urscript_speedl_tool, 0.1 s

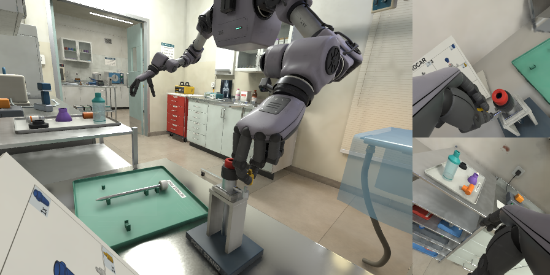R -345 87 1181, 0 100 0, -82 0 -57, 96, tips 15 -12 123, 26 105 124, 5 106 125, -16 106 122, -40 102 103. L 83 144 329, -3 100 2, 78 1 63, 2, tips 15 -38 124, 21 -53 125, 5 -58 125, -12 -43 56, -28 -40 51. Base. Camera 327, 2 26 97, 100 -7 0

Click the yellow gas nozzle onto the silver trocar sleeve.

speedl(in_tool([0.000, 0.000, 0.000, 0.00, 0.00, 0.00]), a=5) # right
rq_move(0) # right
set_thumb([0.000, 0.000, 0.000]) # right
set_index([0.000, 0.000, 0.000]) # right
set_middle([0.000, 0.000, 0.000]) # right
set_ring([0.000, 0.000, 0.000]) # right
set_little([0.000, 0.000, 0.000]) # right
speedl(in_tool([0.007, 0.000, 0.027, 0.05, 0.09, 0.00]), a=5) # left
rq_move(255) # left
set_thumb([0.000, 0.000, 0.000]) # left
set_index([-0.001, -0.010, 0.010]) # left
set_middle([0.000, 0.000, 0.000]) # left
set_ring([0.000, 0.000, 0.000]) # left
set_little([0.000, 0.000, 0.000]) # left
set_base([0.000, 0.000, 0.00])
